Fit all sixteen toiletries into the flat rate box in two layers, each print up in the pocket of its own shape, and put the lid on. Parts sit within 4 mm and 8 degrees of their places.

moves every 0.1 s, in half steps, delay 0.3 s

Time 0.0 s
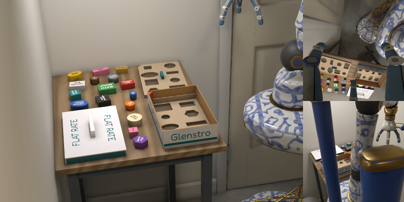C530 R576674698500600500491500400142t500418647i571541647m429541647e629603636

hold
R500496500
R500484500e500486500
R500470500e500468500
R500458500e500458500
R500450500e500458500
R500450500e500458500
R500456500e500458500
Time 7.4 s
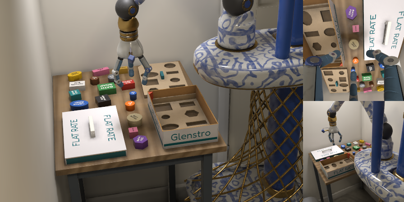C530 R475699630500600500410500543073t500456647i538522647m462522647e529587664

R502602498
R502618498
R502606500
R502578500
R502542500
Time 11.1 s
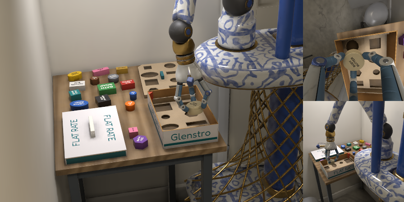C530 R526714608516598487414520548049t500468647i528517647m472516646e538585656

hold
hold
R496516500498500500500
R494536498494500498500
R502554494
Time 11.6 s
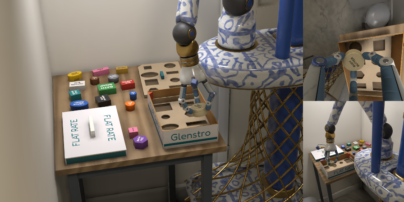C530 R529715607516598487415521548049t500468647i528517647m472516646e538585656

R510564491
R512558491
R508546494
R504532496
R502522498
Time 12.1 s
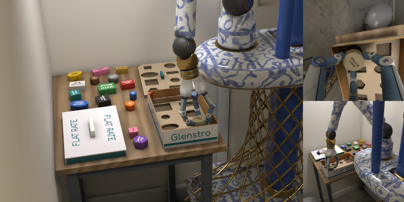C530 R529728606517597484415523547049t500468647i528517647m472516646e531592651

R502510500
hold
hold
hold
R500500500t500505498i494496498m506497498
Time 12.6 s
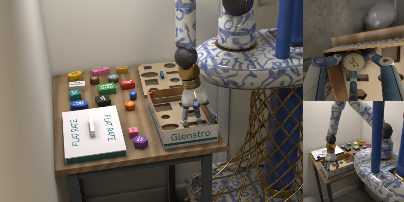C530 R530734605517597484415523547049t500468647i528517647m472516646e527598646

Rt500499500i499500500m501500500
Ri501500500m499500500
Rt500499500i501501500m499501500
Rt500498500i502501500m498501500
Rt500498500i502501500m498501500
Rt500498500
hold
R498484502
R494460504
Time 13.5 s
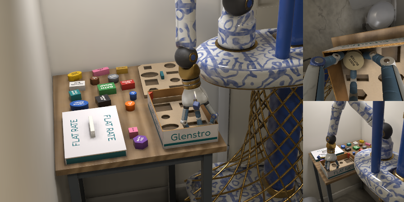C530 R530734605517597484415523547055t500465647i531518647m469518647e527598646

R490440509
R489432511
R490444509
R496474506
R498494502
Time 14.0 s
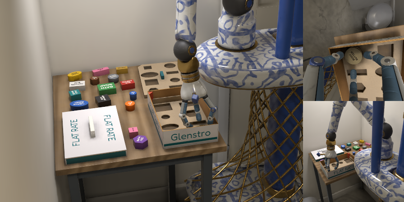C530 R529727606517597484415523547057t500464647i532518647m469518647e531593650

hold
hold
R481490519500498502500t500495500i504502500m495503500
R458480541500494504500t500489500i509505500m491506500
R436478566500488504500t500489500i510506500m490506500e483486551
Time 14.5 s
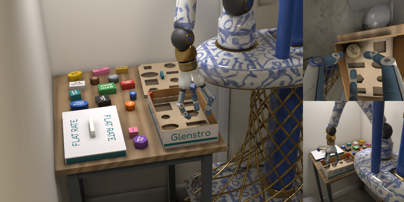C530 R528719607517597484415523547057t500464647i532518647m469518647e534588654

R421484581502482506500e475490556
R409494589502478508500
R407500592503476510500
R407504594503474510500t500499500
R407508594505472510500
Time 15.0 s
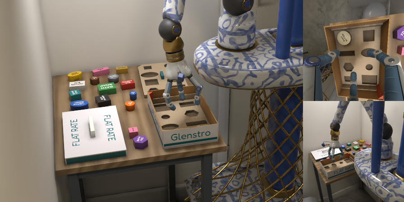C530 R513715623514598486409519538079t500452647i541524647m459524647e529585667

R407510594505472510500
R409512591505472510500
R409516591505470510500
R407518592505470510500
R407520594507472510500
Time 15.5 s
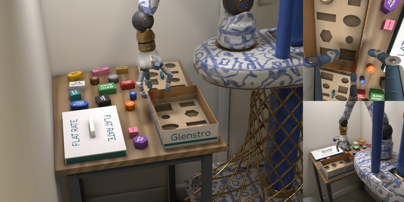C530 R490717646510599490402511516081t500451647i542524647m458524647e522588677

R409522591507474510500
R411524589504476508500
R415526585504480508500
R424526575504484508500
R439526560504488506500
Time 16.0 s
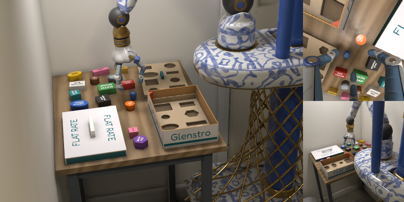C530 R463722674504600497401503488081t500451647i542524647m458524647e509598691

R456522541502492504500
R471516524
R487508511
hold
hold
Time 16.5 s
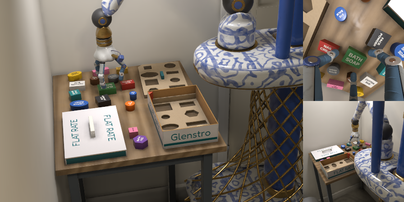C530 R447729690501600500403501476081t500451647i542524647m458524647e502607698

hold
R502522500t500503500i498499500m502499500
R504542500t500505500i496497500m504497500
R502538500t500505500
R500520500t500505500i496497500m504497500
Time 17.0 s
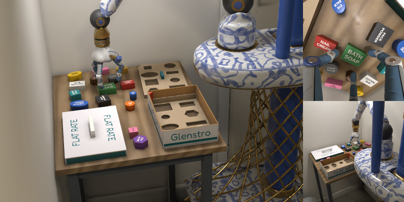C530 R445730691500600500403500476081t500451647i542524647m458524647e501608698

R500508500t500505500i495498500m505498500
R500502500t500505500i495498500m505498500
Rt500505500i495498500m505498500
Rt500506500i495497500m505497500
Rt500506500i495497500m505497500
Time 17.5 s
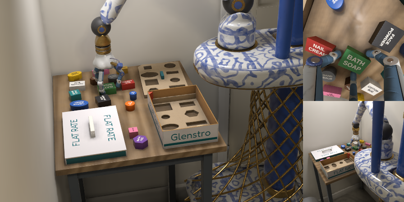C530 R446737691500600500403500476069t500458647i537521647m463521647e499613698

R500494500t500501499i499499499m501499499
R502472498502500500500t500504498i494497498m506497498
R508448494t500507498i490494497m510495497
R530432472506502502500i490495498
R553428451512502501500t500506499
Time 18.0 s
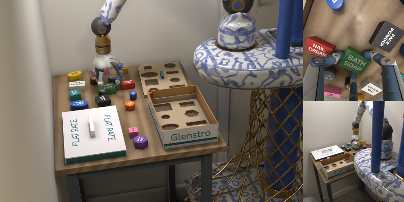C530 R446736691500600500403500476059t500464647i533519647m467519647e500611698

R574438432516502501500
R586454421518504503500
R591466417520504503500
R593474414520504503500
R595482412520504503500e558476423
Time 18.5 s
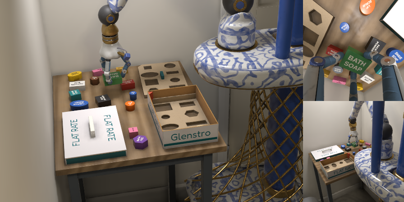C530 R458719680498600509403500477056t500465646i532518647m468518646e513594682

R595488412520504503500
R591492415520504503500
R587496419518502501500
R576502431512502501500
R561504446508502502500
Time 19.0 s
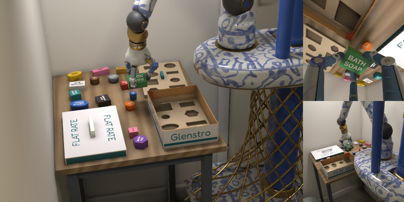C530 R483714657494596527402499481056t500465646i532518647m468518646e530588661

R544506461506502500500
R529506474
R513502487i490497498
hold
R500500500
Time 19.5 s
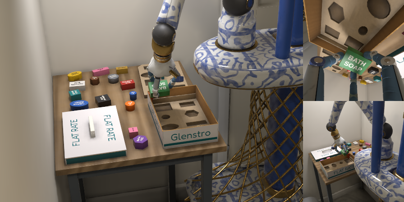C530 R499714643493593536402499483056t500465646i532518647m468518646e536589652

hold
R500502502
R503520510
R503542520498500502500
R501552522t500505499i490496497m510497498
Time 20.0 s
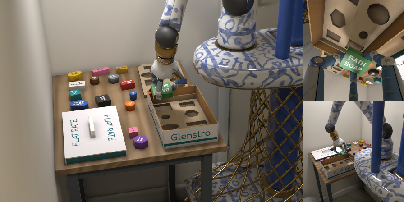C530 R501715641494593537401500483056t500465646i532519647m468518646e536589651

R497554522
R495550520
R497542518
R501530512
R502518506
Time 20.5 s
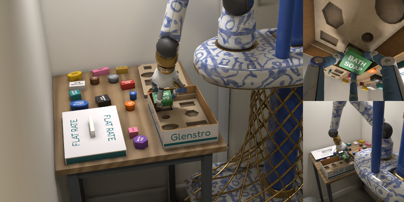C530 R501727646493593536401499483056t500465646i532519647m468519647e532594646

R502508502
hold
hold
Rt500502499i495498499m505498499
Rt500499500i500499500m501500500
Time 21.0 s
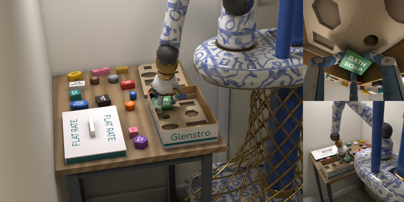C530 R501733648492593536402499482056t500466646i531519646m468519647e530599643

Ri501500500m499500500
Rt500498500i501501500m499501500
Rt500498500i502502500m498501500
Rt500497500i503502500m497502500
Rm496502500
Ri504502500
Rt500499500
Ri504502500m496502499
R500486496
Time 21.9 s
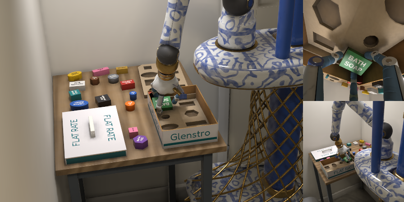C530 R501733648492593536402499483062t500462646i533521646m466521647e530599643

R499458486
R503436478t500499500i500499500m499500500
R504430474i499498500m502498500
R505446480t500499500
R501474490
